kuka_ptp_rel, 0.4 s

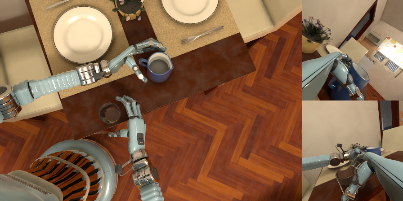R joints -3 77 -28 124 -146 -4 -104, 417 -155 85, -6 79 -61, 98 17 12, 108, tips 16 23 126, 25 156 127, 7 156 127, -12 156 122, -28 155 103. L joints 53 13 -51 62 22 3 102, 648 -200 102, -12 -98 -17, -99 13 -4, 108, tips 16 -23 126, 25 -155 127, 7 -155 127, -11 -156 122, -28 -156 103. Torso joints 330. Camera 399 -297 1148, 12 5 -99, 40 -92 0

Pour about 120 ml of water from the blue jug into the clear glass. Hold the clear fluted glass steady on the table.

R: PTP_REL {A1 1.26, A2 -5.53, A3 -2.14, A4 -0.67, A5 -1.95, A6 3.06, A7 -2.41}
R: SET_thumb({thumb_x 0.0, thumb_y 2.6, thumb_z 0.0})
R: SET_index({index_x 0.0, index_y -2.9, index_z 0.0})
R: SET_middle({middle_x 0.1, middle_y -2.9, middle_z 0.2})
R: SET_ring({ring_x 0.0, ring_y -3.0, ring_z 0.0})
R: SET_little({little_x 0.0, little_y -2.5, little_z 1.5})
L: PTP_REL {A1 0.58, A2 -4.77, A3 -1.16, A4 -10.01, A5 -0.40, A6 6.40, A7 -0.99}
L: SET_thumb({thumb_x 0.0, thumb_y -2.5, thumb_z 0.0})
L: SET_index({index_x 0.0, index_y 3.0, index_z 0.0})
L: SET_middle({middle_x 0.0, middle_y 3.0, middle_z 0.0})
L: SET_ring({ring_x 0.0, ring_y 3.0, ring_z 0.0})
L: SET_little({little_x 0.0, little_y 1.5, little_z 1.5})
